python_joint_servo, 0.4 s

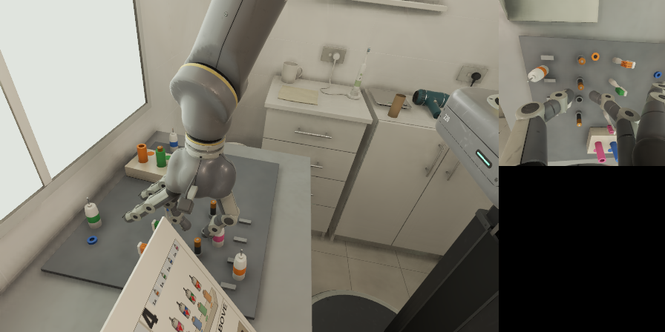R joints -20 46 -11 113 16 21 -13, 556 91 106, 7 0 -100, 100 0 7, 25, tips 0 -25 176, 30 121 160, 0 23 178, -30 122 159. Torso joints 905. Base. Camera 429 451 523, 9 -81 -58, -98 -18 10
arm.servo_j([-0.349, 0.807, -0.186, 1.971, 0.283, 0.373, -0.224])
arm.gripper.move(0.025)
arm.move_thumb(0.000, -0.025, 0.176)
arm.move_index(0.030, 0.121, 0.160)
arm.move_middle(0.000, 0.023, 0.178)
arm.move_ring(-0.030, 0.122, 0.159)
torso.move(0.905)
base.move(0.000, 0.000, 0.000)

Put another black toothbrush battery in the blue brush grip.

arm.servo_j([-0.328, 0.858, -0.165, 1.949, 0.299, 0.336, -0.224])
arm.gripper.move(0.026)
arm.move_thumb(0.000, -0.026, 0.176)
arm.move_index(0.030, 0.126, 0.156)
arm.move_ring(-0.030, 0.125, 0.156)
